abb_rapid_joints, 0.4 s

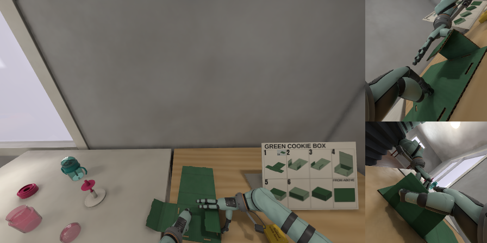R joints 34 40 -39 88 127 -63 -62, 441 -78 786, 2 47 -88, -2 88 47, 81, tips 77 23 79, 22 120 82, 3 129 85. L joints -4 3 -33 114 -9 -42 28, 413 23 773, 47 -17 -86, -81 30 -50, 0, tips 10 -40 102, 17 -38 104, 4 -41 105. Torso joints 231. Base. Camera 159 10 1383, 87 11 -48, 12 -99 -2
T_ROB_R: MoveAbsJ [34.2,40.2,-39.5,88.2,127.0,-63.0,-62.2], vmax, fine, tool0;
T_ROB_R: g_MoveTo 80.6;
T_ROB_R: Set_thumb [77.0,22.7,78.7];
T_ROB_R: Set_index [22.1,120.3,82.0];
T_ROB_R: Set_middle [3.4,128.7,85.5];
T_ROB_L: MoveAbsJ [-4.4,3.1,-32.7,114.2,-9.3,-42.3,28.2], vmax, fine, tool0;
T_ROB_L: g_MoveTo 0.0;
T_ROB_L: Set_thumb [10.5,-39.6,102.3];
T_ROB_L: Set_index [17.4,-37.8,104.0];
T_ROB_L: Set_middle [3.6,-41.4,105.2];
Set_torso [231.4];
Set_base [0.0,0.0,0.0];

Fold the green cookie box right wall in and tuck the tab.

T_ROB_R: MoveAbsJ [34.2,39.4,-40.0,86.0,127.7,-63.6,-61.9], vmax, fine, tool0;
T_ROB_R: Set_thumb [76.8,25.3,78.5];
T_ROB_R: Set_index [22.2,120.4,81.0];
T_ROB_L: MoveAbsJ [-4.2,3.1,-32.5,113.4,-9.2,-41.9,28.3], vmax, fine, tool0;
T_ROB_L: Set_thumb [13.1,-41.0,102.1];
T_ROB_L: Set_index [17.2,-35.8,103.0];
T_ROB_L: Set_middle [3.9,-37.1,103.6];
Set_base [0.0,0.1,0.0];
